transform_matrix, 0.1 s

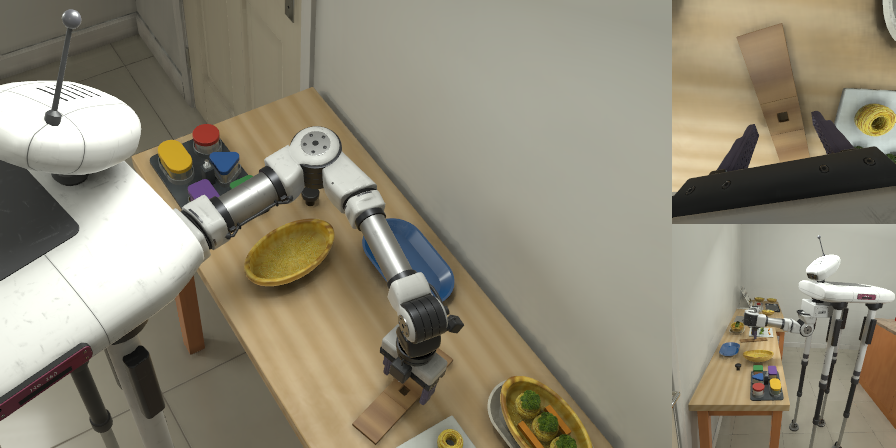R 509 -383 42, 0 0 -100, 7 -100 0, 75. Base. Camera -113 -763 1418, 45 42 -79, 73 -69 5
matrix: 0.997 0.071 0.003 0.509 0.071 -0.997 0.002 -0.383 0.003 -0.002 -1.000 0.042; gripper: 0.075
base: 0.000 0.000 0.000

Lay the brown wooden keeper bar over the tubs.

matrix: 0.997 0.072 0.004 0.509 0.072 -0.997 -0.003 -0.383 0.004 0.003 -1.000 0.022
